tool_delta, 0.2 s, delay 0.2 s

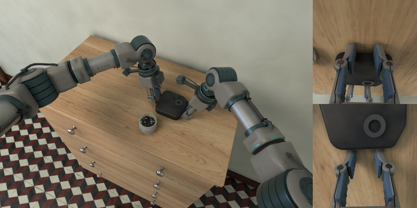R 154 592 403, -22 97 13, 51 0 86, 30. L 34 593 467, 24 96 -11, 40 0 91, 30. Base. Camera 614, 5 80 59, 100 -6 0

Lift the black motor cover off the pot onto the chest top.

R495500499500501500500 L504500500500499500499 B500500500
